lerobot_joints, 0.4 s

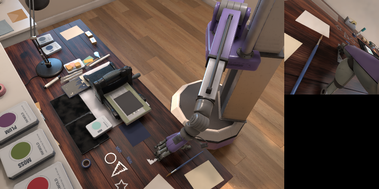R joints -78 79 192 -31 -57 59, 275 712 -5, -2 -2 -100, 86 51 -3, 93, tips 15 -37 105, 21 131 99, 4 131 103, -13 132 99, -32 124 77. Torso joints 580. Camera 339 1228 1084, 10 -61 -78, -99 -16 -1
{"j1.pos": -77.6, "j2.pos": 78.8, "j3.pos": 192.2, "j4.pos": -30.7, "j5.pos": -56.9, "j6.pos": 59.1, "grip.pos": 100, "thumb_x.pos": 15.2, "thumb_y.pos": -37.1, "thumb_z.pos": 104.8, "index_x.pos": 21.4, "index_y.pos": 130.6, "index_z.pos": 98.6, "middle_x.pos": 4.1, "middle_y.pos": 131.3, "middle_z.pos": 102.8, "ring_x.pos": -12.7, "ring_y.pos": 132.3, "ring_z.pos": 99.2, "little_x.pos": -32.3, "little_y.pos": 123.8, "little_z.pos": 76.9, "t1.pos": 580.0}

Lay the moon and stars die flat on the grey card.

{"j1.pos": -81.1, "j2.pos": 78.0, "j3.pos": 146.2, "j4.pos": -31.5, "j5.pos": -58.3, "j6.pos": 62.7, "grip.pos": 100, "thumb_x.pos": 15.5, "thumb_y.pos": -37.2, "thumb_z.pos": 104.7, "index_x.pos": 21.3, "index_y.pos": 130.4, "index_z.pos": 99.4, "middle_x.pos": 4.1, "middle_y.pos": 128.9, "middle_z.pos": 104.4, "ring_x.pos": -12.6, "ring_y.pos": 132.8, "ring_z.pos": 99.4, "little_x.pos": -32.3, "little_y.pos": 124.0, "little_z.pos": 76.8, "t1.pos": 579.9}
